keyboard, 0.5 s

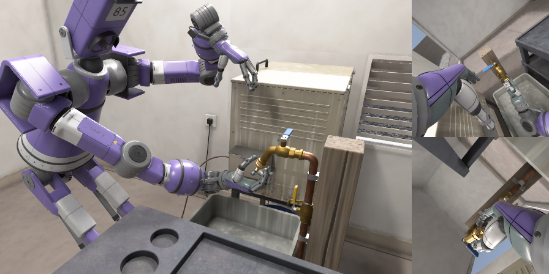R 162 411 798, 44 -88 -19, 65 45 -61, 37, tips 15 21 125, 24 73 125, 7 73 125, -10 41 66. L 87 200 929, 3 100 3, -89 1 46, 96, tips 15 12 123, 21 -106 124, 4 -106 125, -13 -107 122. Camera 1296, 0 37 93, 100 -1 0

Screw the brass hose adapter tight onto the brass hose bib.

R> x16 thumb 0 9 0 index 0 -8 -1 middle 0 -8 0
